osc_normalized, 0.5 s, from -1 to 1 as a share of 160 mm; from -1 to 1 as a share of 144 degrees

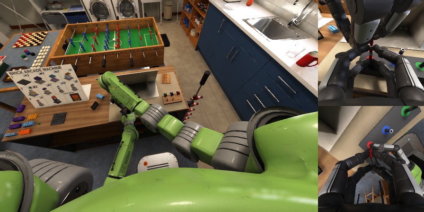R 509 179 887, 0 0 -100, -66 -75 0, 1, tips 18 -9 146, 18 9 146, -18 7 146, -18 -5 146. L 510 166 831, 93 14 -34, 15 -99 0, 4, tips 18 10 146, 18 -10 146, -18 -7 146, -18 5 146. Base. Camera 98 -10 1544, 49 -8 -87, -16 -99 0

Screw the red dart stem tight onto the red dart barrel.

[0.111, 0.018, -0.002, 0.002, 0.001, -0.445, 1.00, 0.000, 0.000, 0.000, 0.000, 0.000, 0.000, 0.000, 0.000, 0.000, 0.000, 0.000, 0.000, 0.000, 0.000, 0.000, 0.000, 0.000, 0.000, 1.00, 0.000, 0.000, 0.000, 0.000, 0.000, 0.000, 0.000, 0.000, 0.000, 0.000, 0.000, 0.000, 0.000, 0.000, 0.000]
